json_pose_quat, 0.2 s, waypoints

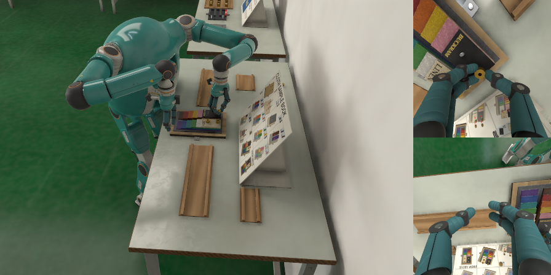R 434 -246 997, 0 1 -100, -57 82 0, 23, tips 0 -21 145, 12 19 146, -12 20 147. L 443 52 912, 0 0 -100, 21 98 0, 9, tips 0 12 144, 12 -15 146, -12 -12 145. Base. Camera 1231 -956 1813, -50 58 -64, 75 66 1
{"right": {"position": [0.434, -0.246, 0.997], "rotation": [0.003, -0.299, 0.954, 0.003], "gripper": 0.023, "thumb": [0.000, -0.021, 0.145], "index": [0.012, 0.019, 0.146], "middle": [-0.012, 0.020, 0.147]}, "left": {"position": [0.443, 0.052, 0.912], "rotation": [0.001, -0.106, -0.994, 0.000], "gripper": 0.009, "thumb": [0.000, 0.012, 0.144], "index": [0.012, -0.015, 0.146], "middle": [-0.012, -0.012, 0.145]}, "base": [0.000, 0.000, 0.000]}

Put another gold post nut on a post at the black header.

{"right": {"position": [0.433, -0.246, 0.997], "gripper": 0.024, "index": [0.012, 0.020, 0.146]}, "left": {"position": [0.443, 0.052, 0.910], "gripper": 0.000, "thumb": [0.000, 0.005, 0.141], "index": [0.012, -0.007, 0.143], "middle": [-0.012, -0.007, 0.143]}}
